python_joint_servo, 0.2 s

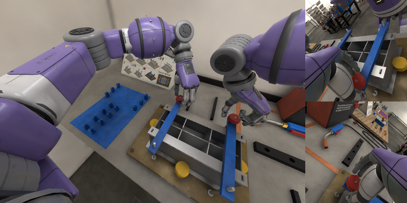R joints 145 13 -118 95 100 -103 158, 496 -90 146, 0 0 -100, 9 -100 0, 47, tips 15 16 125, 24 78 126, 6 78 126, -10 40 66. L joints 123 36 -90 80 129 -89 -86, 492 104 145, 0 0 -100, 65 76 0, 46, tips 16 -16 125, 24 -77 126, 6 -77 126, -10 -40 66. Torso joints 378. Base. Camera 171 42 437, 60 36 -71, 52 -85 0
right.servo_j([2.537, 0.221, -2.053, 1.662, 1.749, -1.790, 2.753])
right.gripper.move(0.047)
right.move_thumb(0.015, 0.016, 0.125)
right.move_index(0.024, 0.078, 0.126)
right.move_middle(0.006, 0.078, 0.126)
right.move_ring(-0.010, 0.040, 0.066)
left.servo_j([2.145, 0.628, -1.574, 1.394, 2.252, -1.562, -1.505])
left.gripper.move(0.046)
left.move_thumb(0.016, -0.016, 0.125)
left.move_index(0.024, -0.077, 0.126)
left.move_middle(0.006, -0.077, 0.126)
left.move_ring(-0.010, -0.040, 0.066)
torso.move(0.378)
base.move(0.000, 0.000, 0.000)

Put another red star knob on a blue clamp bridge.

right.servo_j([2.548, 0.224, -2.046, 1.661, 1.756, -1.800, 2.747])
right.move_index(0.023, 0.078, 0.126)
left.servo_j([2.154, 0.628, -1.568, 1.393, 2.257, -1.572, -1.497])
left.move_thumb(0.015, -0.017, 0.125)
